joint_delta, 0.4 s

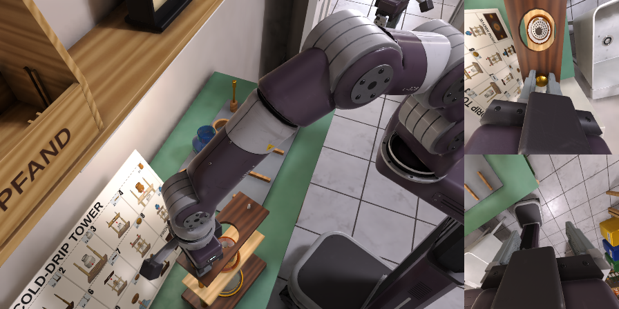R joints 11 9 22 124 0 25 -11, 336 -240 334, 0 0 -100, 0 -100 0, 94. L joints 65 33 26 78 0 42 -165, 252 597 296, 0 0 -100, -98 18 0, 25. Torso joints 961. Base. Camera 35 754 959, 41 -46 -79, -74 -67 1

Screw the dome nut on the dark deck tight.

L500501499499500501500515 B500500500
